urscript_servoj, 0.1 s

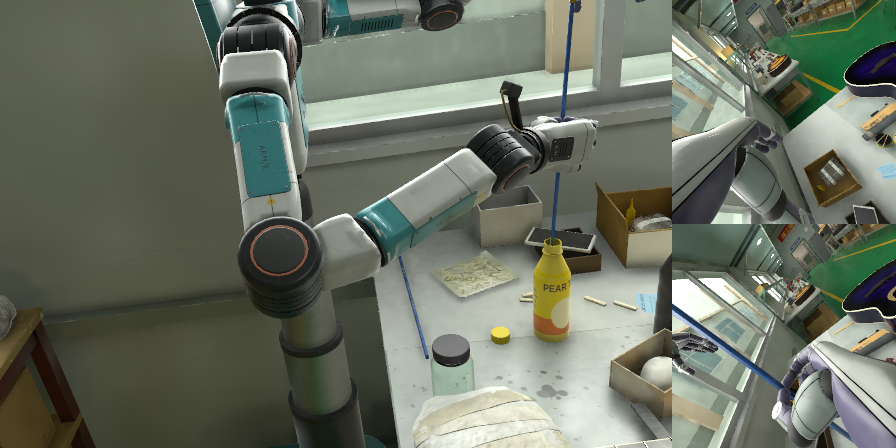R joints -3 58 -3 122 90 -25 62, 475 -193 403, 20 97 -10, 96 -21 -16, 0, tips 17 39 103, 20 54 102, 7 33 70, -8 29 64, -17 31 56. L joints 84 13 -48 78 41 -103 43, 634 32 534, 0 0 -100, -100 0 0, 93, tips 15 10 122, 21 -103 119, 4 -105 123, -13 -106 119, -28 -102 98. Torso joints 545. Camera 145 -1129 751, -4 89 -45, 99 -2 -14
servoj([-0.0446, 1.0038, -0.0462, 2.1247, 1.5760, -0.4399, 1.0901]) # right
rq_move(255) # right
set_thumb([0.017, 0.039, 0.103]) # right
set_index([0.020, 0.054, 0.102]) # right
set_middle([0.007, 0.033, 0.070]) # right
set_ring([-0.008, 0.029, 0.064]) # right
set_little([-0.017, 0.031, 0.056]) # right
servoj([1.4641, 0.2190, -0.8456, 1.3633, 0.7149, -1.7926, 0.7586]) # left
rq_move(0) # left
set_thumb([0.015, 0.010, 0.122]) # left
set_index([0.021, -0.103, 0.119]) # left
set_middle([0.004, -0.105, 0.123]) # left
set_ring([-0.013, -0.106, 0.119]) # left
set_little([-0.028, -0.102, 0.098]) # left
set_torso([0.545])

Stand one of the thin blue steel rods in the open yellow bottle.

servoj([-0.0763, 0.9477, -0.0529, 2.0831, 1.6378, -0.4377, 0.9502]) # right
set_thumb([0.021, 0.056, 0.090]) # right
set_index([0.022, 0.042, 0.094]) # right
set_ring([-0.009, 0.029, 0.062]) # right
set_little([-0.016, 0.031, 0.057]) # right
servoj([1.4641, 0.2192, -0.8454, 1.3643, 0.7149, -1.7931, 0.7590]) # left
